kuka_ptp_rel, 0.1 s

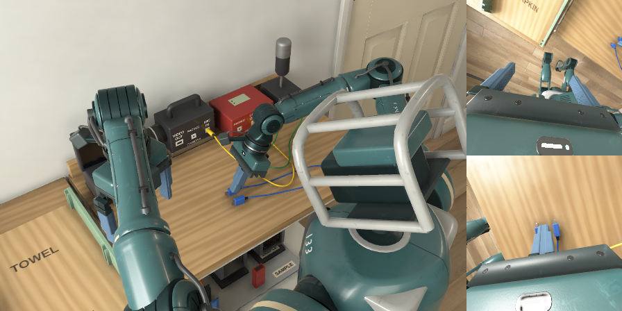R joints 110 55 -113 116 100 -55 -7, 447 -157 45, 19 38 -91, 89 -45 0, 0. L joints -11 144 46 92 146 -104 38, 347 231 360, 0 0 -100, 0 -100 0, 110. Torso joints 253. Base. Camera -124 591 988, 46 -59 -66, -80 -60 -1

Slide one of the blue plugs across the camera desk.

R: PTP_REL {A1 -0.33, A2 -0.12, A3 -0.06, A4 -0.32, A5 -0.13, A6 0.21, A7 -0.21}
